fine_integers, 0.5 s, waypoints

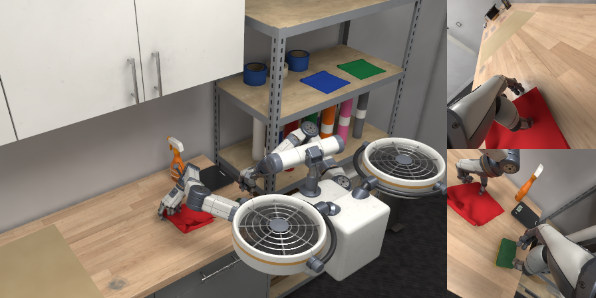R 344 52 1040, 1 0 -100, 100 8 1, 27, tips 15 26 124, 24 68 125, 6 68 125, -10 41 66, -21 39 60. L 518 335 930, 0 -1 -100, 0 -100 1, 62, tips 15 -8 124, 24 -85 126, 7 -86 125, -10 -40 66, -21 -39 60. Camera -921 1076 2326, 68 -48 -55, -58 -81 0
34419,5181,104006,21211,23084,21,2703,1490,2582,12424,2364,6808,12516,633,6762,12514,-975,4052,6589,-2135,3916,5952,51766,33482,92976,31342,-38,75,6204,1531,-847,12432,2384,-8544,12561,654,-8557,12516,-987,-4023,6582,-2101,-3873,5981

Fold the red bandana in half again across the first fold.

34412,5179,104003,21208,23086,18,2694,1516,2545,12368,2362,6812,12514,672,6843,12474,-975,4052,6528,-2116,3916,5954,51777,33475,92532,31341,-28,86,6595,1531,-647,12432,2384,-8744,12561,654,-8758,12516,-994,-4028,6554,-2071,-3868,5983
